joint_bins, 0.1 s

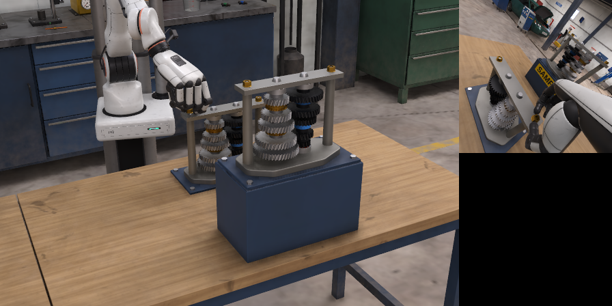R joints -11 12 93 14 55 -64, 647 208 1023, 0 1 -100, 70 72 0, 11, tips 24 43 155, 27 87 157, 9 64 101, -14 58 91, -30 57 82. Torso joints 425. Base. Camera 2315 79 1676, -90 13 -43, 16 99 -2

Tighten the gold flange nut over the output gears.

128 128 128 128 128 128 7 125 130 128 131 126 128 128 128 128 128 128 128 128 128 128 128 128 128 128
